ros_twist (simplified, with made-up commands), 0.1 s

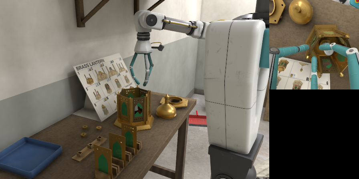R 508 -313 190, 0 0 -100, 9 100 0, 30, tips 0 -22 199, 18 11 199, -18 11 199. Base. Camera -82 499 511, 59 -74 -33, -79 -62 -1

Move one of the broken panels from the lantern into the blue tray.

twist: {linear: {x: 0.000, y: 0.001, z: -0.018}, angular: {x: 0.00, y: 0.00, z: 0.00}}
gripper: {position: 0.029}
thumb: {thumb_x: 0.000, thumb_y: 0.021, thumb_z: 0.000}
index: {index_x: -0.020, index_y: -0.017, index_z: 0.004}
middle: {middle_x: 0.016, middle_y: -0.011, middle_z: -0.001}
cmd_vel: {linear: {x: 0.000, y: 0.000}, angular: {z: 0.00}}
